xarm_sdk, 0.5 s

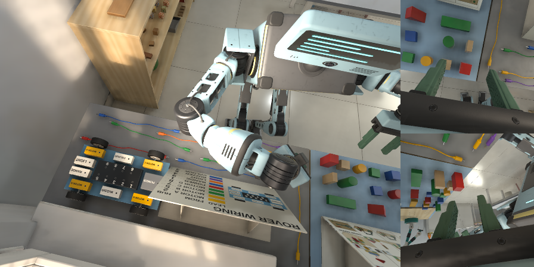R 514 -50 926, -35 62 -71, -87 -50 0, 33. L 461 181 964, 37 -8 -92, -18 -98 2, 65. Base. Camera 713 -382 1565, -39 2 -92, -6 100 5
right.set_servo_cartesian([514.0, -50.4, 926.3, -179.8, 45.1, -60.1])
right.set_gripper_position(251)
left.set_servo_cartesian([460.8, 180.6, 963.7, 179.0, -22.5, -9.9])
left.set_gripper_position(501)
base.move(0.0, 0.0, 0.0)

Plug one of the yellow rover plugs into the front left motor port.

right.set_servo_cartesian([500.7, 26.5, 859.6, -179.9, 45.1, -38.9])
left.set_servo_cartesian([472.2, 225.3, 951.5, 180.3, -31.0, -14.1])
base.move(-0.1, -0.2, 0.0)
